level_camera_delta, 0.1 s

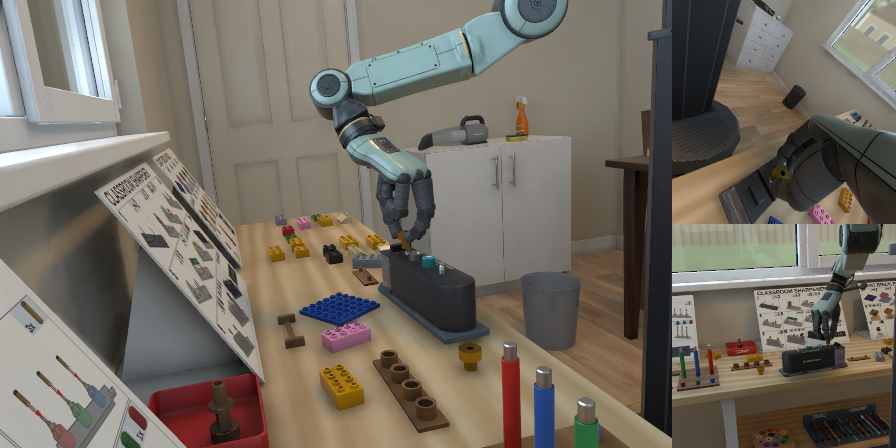R 97 204 846, 0 100 0, 70 0 -71, 16, tips 19 37 148, 31 71 150, 7 73 149, -14 52 68. Base. Camera 325, -2 21 98, 100 9 0

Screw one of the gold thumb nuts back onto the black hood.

R499503501500500500485t504535486i496481492m499484492r500500500 B500500500
